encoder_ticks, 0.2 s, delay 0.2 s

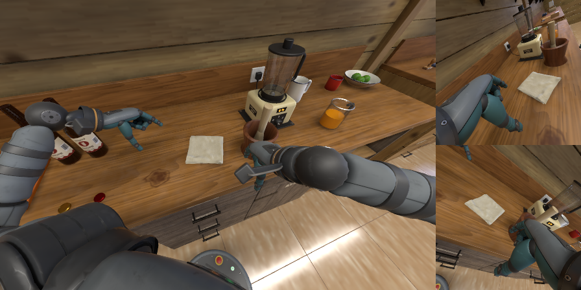R joints 87 30 -82 130 -123 76 -112, 362 40 123, 1 9 -100, 82 57 6, 62, tips 15 -5 124, 15 99 125, 7 44 74, -10 40 66, -21 39 59. L joints -44 54 69 118 98 -68 -8, 335 386 142, 22 -28 -93, -96 8 -26, 62, tips 15 6 124, 15 -99 126, 6 -44 74, -10 -40 66, -21 -39 60. Torso joints 731. Camera 123 35 489, 59 28 -76, 43 -90 0
3041,2392,1109,3524,646,2911,776,62,15,-5,124,15,99,125,7,44,74,-10,40,66,-21,39,59,1551,2660,2831,3386,3161,1270,1958,62,15,6,124,15,-99,126,6,-44,74,-10,-40,66,-21,-39,60,731

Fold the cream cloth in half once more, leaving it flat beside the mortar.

done
